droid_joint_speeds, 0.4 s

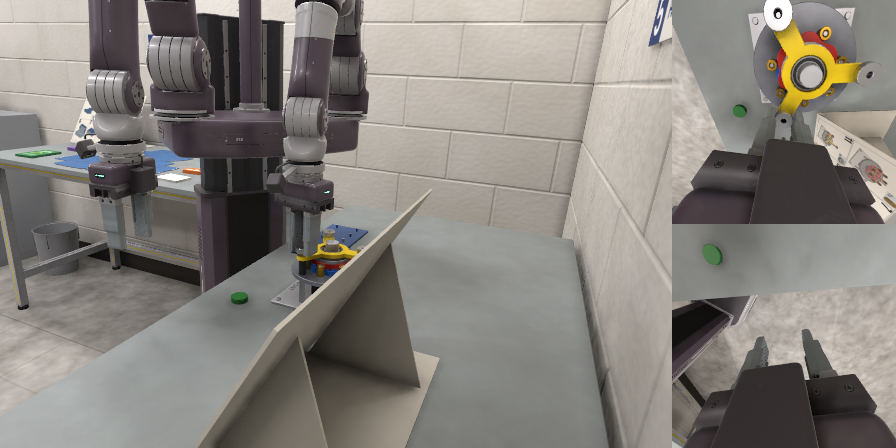R joints 30 15 41 114 1 9 -76, 294 -327 147, 0 0 -100, 70 -72 0, 50. L joints -38 41 24 93 0 23 152, 374 -53 117, -1 1 -100, 91 42 0, 25. Torso joints 797. Base. Camera 1067 -377 409, -83 47 -31, 48 88 4

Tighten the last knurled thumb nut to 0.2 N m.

[0.00, 0.00, 0.00, 0.00, 0.00, 0.00, 0.00, 0.47, 0.00, -0.01, 0.02, -0.01, 0.00, -0.01, -2.24, 1.00, 0.000, 0.000, 0.000, 0.000]
